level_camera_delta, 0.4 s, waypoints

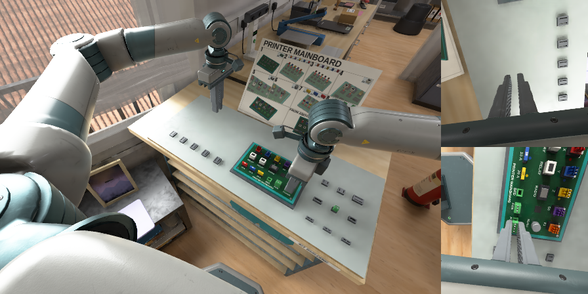R 209 518 270, 0 100 0, 58 0 81, 11. L -13 461 565, 0 100 0, -59 0 -81, 13. Base. Camera 1421, 0 78 63, 100 0 0

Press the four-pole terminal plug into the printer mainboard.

R500503500500500500489 L500500500500500500500 B500500500
